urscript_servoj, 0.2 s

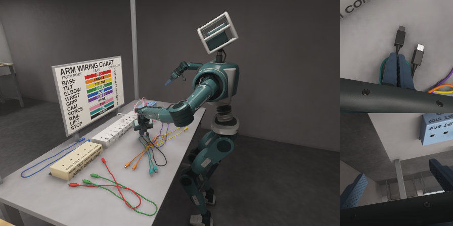R joints 51 84 -47 128 61 -67 48, 461 -345 207, 64 0 -77, 0 100 0, 110. L joints 47 77 -69 113 83 -45 160, 424 287 32, 31 -39 -87, -78 -62 0, 2. Torso joints 402. Base. Camera -38 1204 598, 27 -88 -39, -95 -31 3
servoj([0.8848, 1.4602, -0.8202, 2.2427, 1.0592, -1.1658, 0.8364]) # right
rq_move(0) # right
servoj([0.8122, 1.3380, -1.2059, 1.9744, 1.4428, -0.7925, 2.7997]) # left
rq_move(249) # left
set_torso([0.402])
set_base([0.000, 0.000, 0.0000])

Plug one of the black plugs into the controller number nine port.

servoj([0.8190, 1.2843, -1.2017, 1.9107, 1.4431, -0.8051, 2.7794]) # left
rq_move(255) # left
